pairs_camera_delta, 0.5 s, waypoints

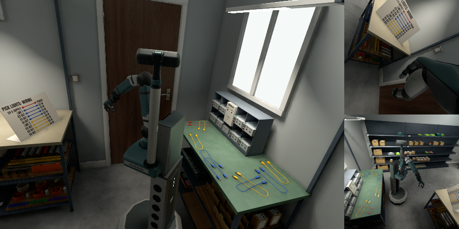R -519 -23 1580, 1 79 62, -91 -25 33, 21, tips 15 22 124, 15 72 125, 6 44 74. Base. Camera 918, 10 -91 -41

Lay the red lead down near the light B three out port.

position x=-1 y=+0 z=+1 rotation rx=-0.1 ry=+0.0 rz=-0.1 grip=-1 thumb thumb_x=-1 thumb_y=+0 thumb_z=+0 index index_x=+0 index_y=+0 index_z=+0 middle middle_x=+0 middle_y=+0 middle_z=+0 | base forward=-48 left=+0 turn_left=+0.0
